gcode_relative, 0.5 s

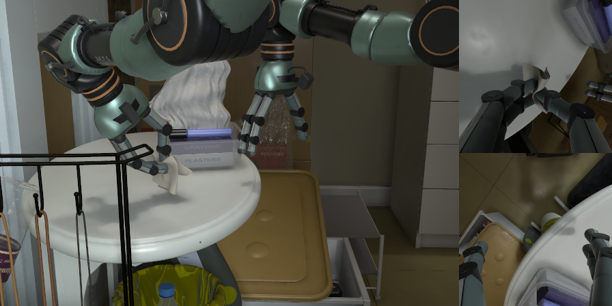R 559 -154 722, 0 0 -100, 0 100 0, 126, tips 0 -75 146, 12 74 147, -12 74 147. L 603 76 716, -4 -57 -82, -7 -82 57, 0, tips 0 8 146, 12 -5 147, -12 -4 147. Camera -133 576 973, 72 -64 -27, -67 -75 0

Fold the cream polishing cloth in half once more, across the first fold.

T1 G91 G1 X-0.1 Y0.3 Z0.2
T2 G91 G1 X-0.9 Y-1.0 Z0.9 A-1.1 B0.7 C2.8 S0.0
